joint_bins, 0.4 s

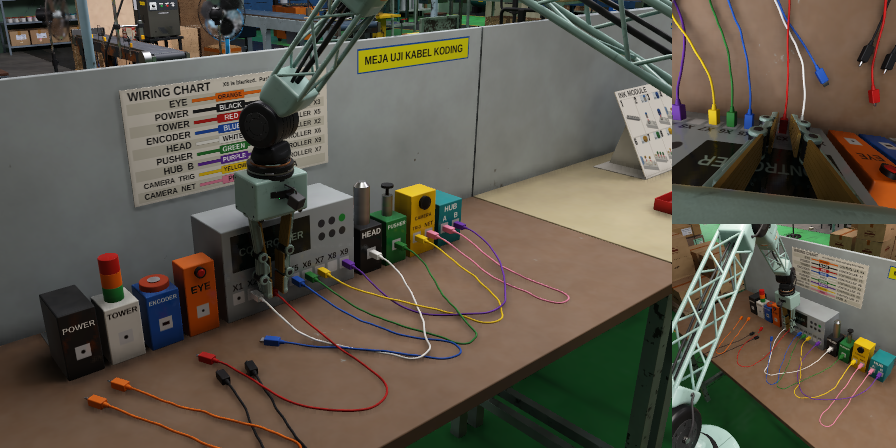R joints 65 55 86 -2 37 26, 402 -825 923, 0 -5 -100, 100 0 0, 23. Torso joints 230. Base. Camera 1041 233 1540, -56 -74 -37, -79 61 -2

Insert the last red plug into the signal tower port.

122 122 128 128 135 123 39 128 128 128 128
